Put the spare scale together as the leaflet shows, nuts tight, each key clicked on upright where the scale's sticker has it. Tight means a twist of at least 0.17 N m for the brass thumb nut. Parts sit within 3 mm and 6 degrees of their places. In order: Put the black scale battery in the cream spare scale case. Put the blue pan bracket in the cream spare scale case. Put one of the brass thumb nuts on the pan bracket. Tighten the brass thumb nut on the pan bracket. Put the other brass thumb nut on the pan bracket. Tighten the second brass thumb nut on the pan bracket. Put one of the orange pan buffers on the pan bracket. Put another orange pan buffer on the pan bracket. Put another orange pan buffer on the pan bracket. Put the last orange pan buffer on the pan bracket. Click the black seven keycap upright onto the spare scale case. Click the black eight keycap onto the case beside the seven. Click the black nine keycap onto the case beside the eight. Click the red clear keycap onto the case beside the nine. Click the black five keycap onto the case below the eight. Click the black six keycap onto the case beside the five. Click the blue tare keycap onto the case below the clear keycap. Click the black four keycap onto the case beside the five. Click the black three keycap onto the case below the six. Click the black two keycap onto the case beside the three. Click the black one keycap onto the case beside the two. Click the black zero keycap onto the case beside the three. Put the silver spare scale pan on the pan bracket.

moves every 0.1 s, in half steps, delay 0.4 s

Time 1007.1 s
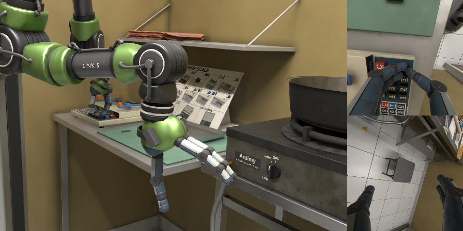C512 R511567410553581475573441465126t500425646i512574647m488574647e419511453 L421588655503600503424504436001t500510644i512495645m488489647e426510580

Lm500495500
hold
hold
hold
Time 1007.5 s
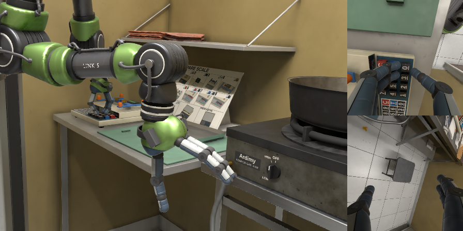C512 R511567410553581475573441465126t500425646i512574647m488574647e419511453 L421585655503600503424505436026t500522646i512479647m488479647e426510579

Lt500496500i500505500m500504500
Lt500488500i500512500m500512500
L502506498500498500500t500488500m500512500
L502510498t500497499i500503499m500503499
L502516498t500497500i500504500m500503500
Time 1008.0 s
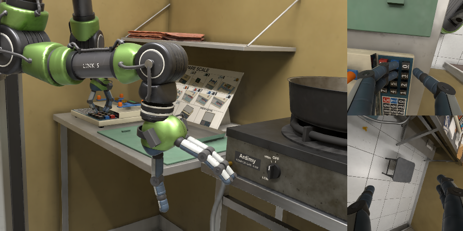C512 R511567410553581475573441465126t500425646i512574647m488574647e419511453 L421584655503600503424504436030t500524645i512477647m488477647e426511579

L502516498t500498499i500503499m500502499
L502514498t500493498i500506499m500505499
Lt500499500i500501500m500501500
L502506498t500498499i500502499m500502499
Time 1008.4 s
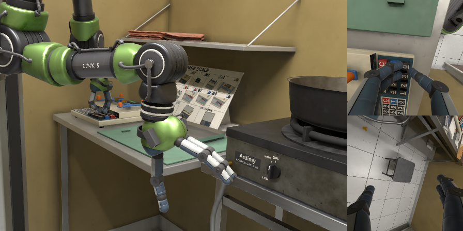C512 R511567410553581475573441465126t500425646i512574647m488574647e419511453 L421585655503600503424504435011t500515645i512487646m488487646e426510579

L502504498t500501502i500499501m500500501
Lt500499500i500501500m500501500
Lt500496499i500503499m500503499
Lt500501500i500499500m500500501
